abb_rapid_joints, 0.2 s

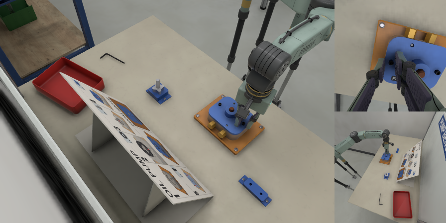R joints -69 102 85 64 -99 -100 168, 734 373 73, 0 0 -100, 26 -97 0, 18. Torso joints 617. Base. Camera 1191 578 766, -36 -45 -82, -78 63 -1
MoveAbsJ [-69.3,102.1,85.1,64.5,-98.9,-99.6,168.4], vmax, fine, tool0;
g_MoveTo 18.4;
Set_torso [616.7];
Set_base [0.0,0.0,0.0];

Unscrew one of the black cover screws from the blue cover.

g_MoveTo 0.5;
